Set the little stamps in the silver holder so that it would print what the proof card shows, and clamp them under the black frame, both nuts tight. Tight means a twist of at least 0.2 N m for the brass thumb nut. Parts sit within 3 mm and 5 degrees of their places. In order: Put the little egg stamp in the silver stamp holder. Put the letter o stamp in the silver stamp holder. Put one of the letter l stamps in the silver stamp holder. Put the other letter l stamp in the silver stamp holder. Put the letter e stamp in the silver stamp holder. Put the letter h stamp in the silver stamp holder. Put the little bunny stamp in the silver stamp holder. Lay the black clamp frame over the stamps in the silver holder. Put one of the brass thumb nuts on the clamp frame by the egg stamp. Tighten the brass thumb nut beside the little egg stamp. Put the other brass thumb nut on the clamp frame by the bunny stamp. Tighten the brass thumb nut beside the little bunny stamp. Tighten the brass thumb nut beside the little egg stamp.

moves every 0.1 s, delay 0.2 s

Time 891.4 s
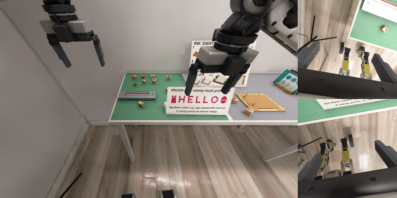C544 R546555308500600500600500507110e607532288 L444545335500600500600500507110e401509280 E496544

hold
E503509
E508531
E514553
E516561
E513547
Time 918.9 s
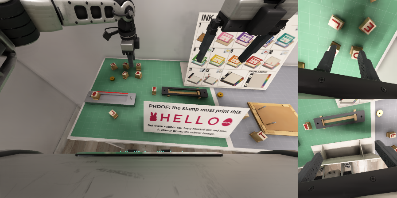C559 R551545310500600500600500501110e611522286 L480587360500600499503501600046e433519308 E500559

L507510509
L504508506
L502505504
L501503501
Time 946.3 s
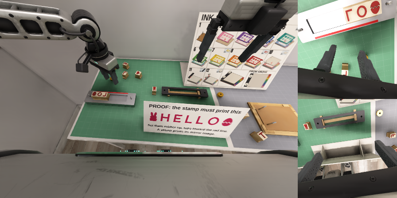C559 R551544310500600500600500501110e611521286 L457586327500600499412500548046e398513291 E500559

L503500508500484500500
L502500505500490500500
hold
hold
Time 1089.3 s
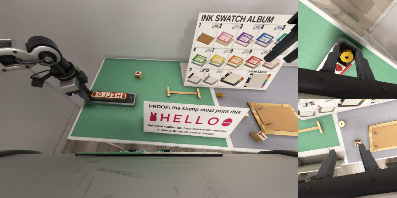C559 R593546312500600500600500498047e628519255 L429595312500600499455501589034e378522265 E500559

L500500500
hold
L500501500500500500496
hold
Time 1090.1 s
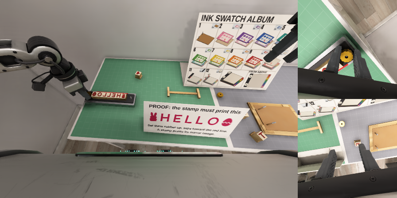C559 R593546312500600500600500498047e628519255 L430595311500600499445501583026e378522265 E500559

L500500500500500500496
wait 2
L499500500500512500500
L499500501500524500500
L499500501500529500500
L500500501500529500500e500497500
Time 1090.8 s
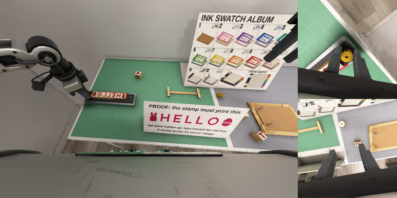C559 R593546312500600500600500498047e628519255 L429595312500600499455500589024e378522265 E500559

L500500501500529500500
L500500501500529500500
L500500501500529500500
L500500501500529500500
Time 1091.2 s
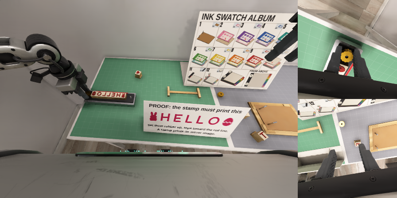C559 R593545312500600500600500498047e628519256 L429594312500600500497500600024e378521265 E500559

L500500500500529500500
L500500500500528500500e501497502
L501500500500528500500
L501500500500527500500
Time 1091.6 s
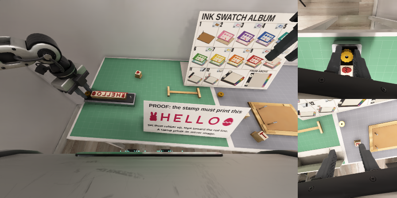C559 R593545312500600500600500498047e628518255 L430594313500600500539500592024e378520266 E500559

L501500499500517500500
L500500499500506500500
hold
hold
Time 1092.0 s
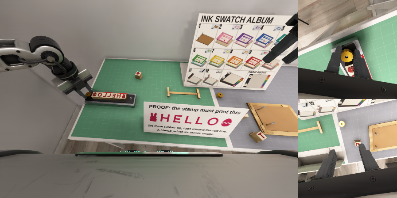C559 R593546312500600500600500498047e628519255 L430595313500600500565500576024e378522266 E500559

L500500499500500500515
L500500499500500500510
hold
hold
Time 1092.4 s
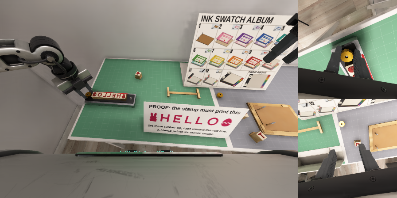C559 R593546312500600500600500498047e628519255 L430595313499600500566500575039e378522266 E500559

L500500500500497500500
L500500499500485500500
L499500499500472500500
L499500499500467500500
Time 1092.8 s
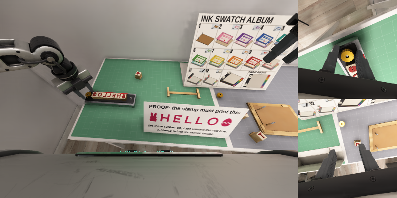C559 R593546312500600500600500498047e628519255 L430595313499600500562500578034e378522266 E500559

L499500499500466500500
L500500499500465500500e500498499
L500500499500465500500
L501500499500466500500
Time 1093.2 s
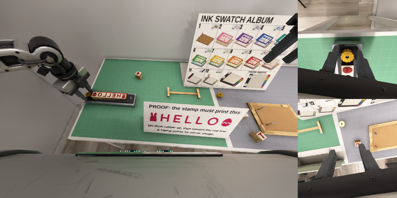C559 R593546312500600500600500498047e628520255 L429595312499600500518500598034e378522265 E500559

L501500498500466500500
L500500498500465500500
L500500499500467500500
L500500500500480500500
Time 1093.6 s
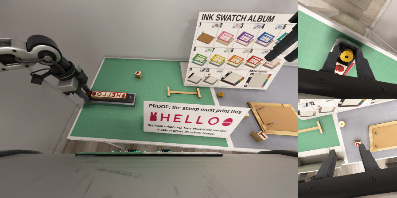C559 R593545312500600500600500498047e628519256 L430594311500600500467500594034e378521265 E500559

L500500500500493500500
hold
hold
L500500500500500500496
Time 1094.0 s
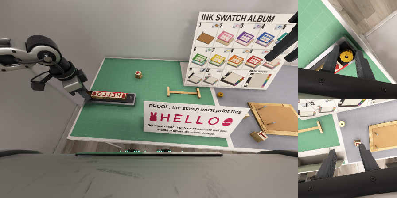C559 R593545312500600500600500498047e628519256 L429594311500600499445500583034e377522265 E500559

hold
L500500500500500500496
hold
L500500500500500500496
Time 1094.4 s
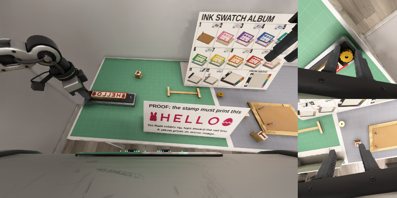C559 R593545312500600500600500498047e628519256 L429594311500600499445500583026e377522265 E500559

hold
hold
hold
L500500500500512500496e500496500
L500500501500524500500
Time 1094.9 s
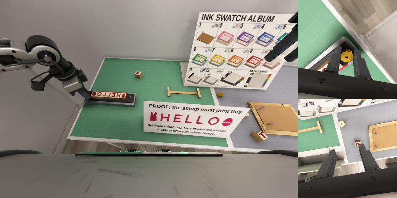C559 R593545312500600500600500498047e628519256 L429594311500600499445500583025e377522265 E500559

L500500501500529500500
L500500501500529500500
L500500501500529500500
L500500501500529500500
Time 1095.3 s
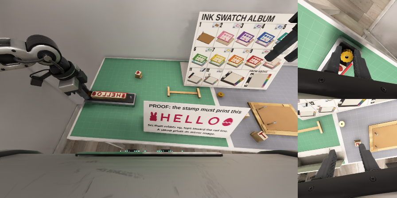C559 R593545312500600500600500498047e628519256 L429594312500600500480500598025e378521265 E500559

L500500501500529500500
L500500500500529500500
L500500500500529500500e500497500
L501500500500529500500
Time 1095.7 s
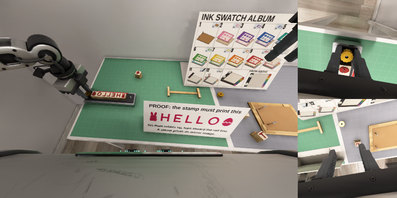C559 R593545312500600500600500498047e628519256 L429594312500600500523500597025e378521265 E500559

L501500500500529500500
L501500500499527500500
L500500500499517500500
hold
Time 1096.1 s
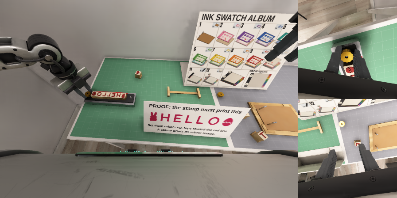C559 R593545312500600500600500498047e628519256 L430594313499600500561500579025e378520266 E500559

hold
hold
L500500499500500500515
L500500499500500500509
hold
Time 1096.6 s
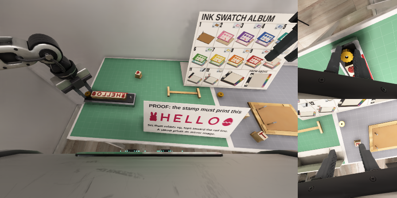C559 R593545312500600500600500498047e628519256 L430594313500600500565500576025e378521266 E500559

hold
L500500500500492500500
L499500500500478500500
L499500499500469500500
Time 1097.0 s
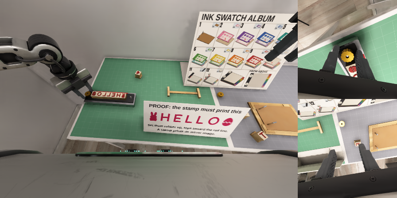C559 R593545312500600500600500498047e628519256 L430594313500600500564500576034e378521266 E500559

L499501499500466500500e500498500
L500501498500465500500
L500500498500465500500
L501500498500466500500
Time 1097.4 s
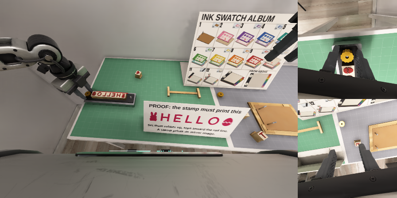C559 R593545312500600500600500498047e628518255 L429594312500600500524500597034e378520266 E500559

L501500499500466500500
L501500499500465500500
L500499499500465500500
L500499499500473500500
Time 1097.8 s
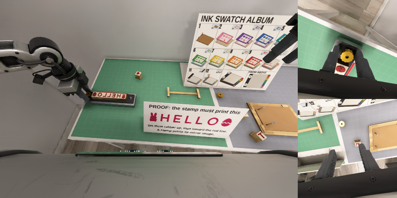C559 R593546312500600500600500498047e628519255 L430596312500600499473501596034e378523265 E500559

L500500499500487500500
hold
hold
L500500500500500500496
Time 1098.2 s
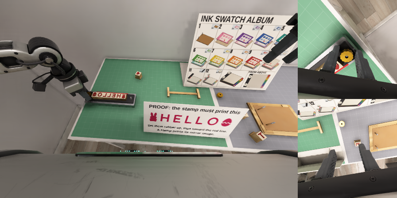C559 R593546312500600500600500498047e628519255 L430595311500600499445500583034e377523265 E500559

hold
L500500500500500500496
hold
L500500500500500500496
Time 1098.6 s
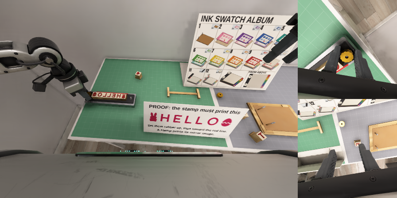C559 R593546312500600500600500498047e628519255 L429595311500600499445500583026e377523265 E500559

hold
L500500500500500500496
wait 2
L500500501500512500500e501496501
L500500501500524500500
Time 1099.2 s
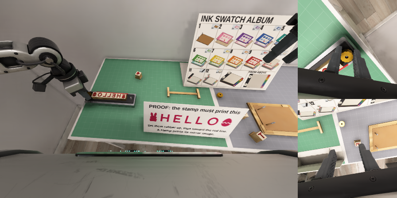C559 R593546312500600500600500498047e628519255 L429595311500600499445500583024e377523265 E500559

L500500501500529500500
L500500501500529500500
L501500501500529500500
L501500501500529500500
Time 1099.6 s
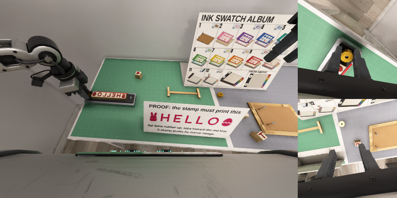C559 R593546312500600500600500498047e628519255 L429595312500600500480500598024e378522265 E500559

L501500501500529500500
L501500500500529500500
L501500500500529500500e500497500
L501500500500529499500
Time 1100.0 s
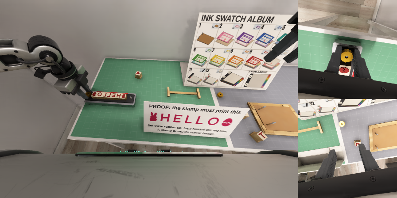C559 R593546312500600500600500498047e628519255 L430595312499600500523500597024e378522265 E500559

L501500500500529499500
L501500500500527500500
L501500499500517500500
hold
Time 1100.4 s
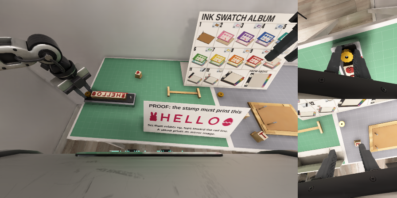C559 R593545312500600500600500498047e628519255 L430594313500600500561500579024e378521266 E500559

hold
L500500498499500500515
L500500498499500500510
hold
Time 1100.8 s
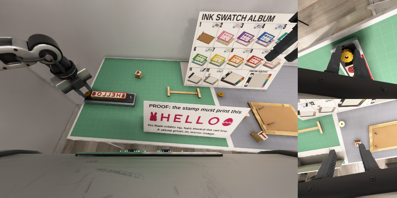C559 R593545312500600500600500498047e628519256 L430594313500600500565500576036e378521266 E500559

hold
L500500500500497500500
L500500500500485500500
L500500499500473500500
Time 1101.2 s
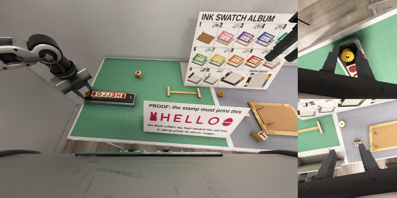C559 R593545312500600500600500498047e628519256 L430594313500600499564501577034e378521266 E500559

L499500499500467500500e499498498
L499500499500465500500
L500500499500465500500
L501500499500465500500
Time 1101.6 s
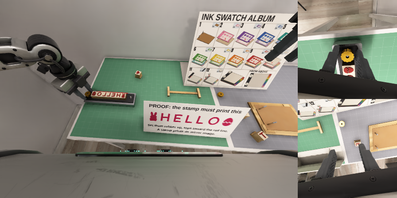C559 R593545312500600500600500498047e628519256 L430594312500600499524501597034e378520265 E500559

L500500499500466501500
L500500498500466501500
L501500498500466500500e500498500
L501499499501468500500
